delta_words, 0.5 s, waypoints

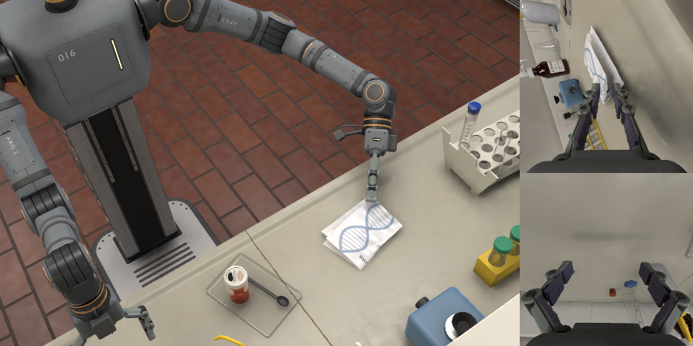R -331 1012 418, 14 96 -23, 85 0 53, 106. L 165 1097 810, -14 56 -82, 10 83 55, 22. Camera 2029, -6 78 63, 100 8 0

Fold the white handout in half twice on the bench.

R right 0 open 1 L down 3 near 4 tipaway 0 close 22
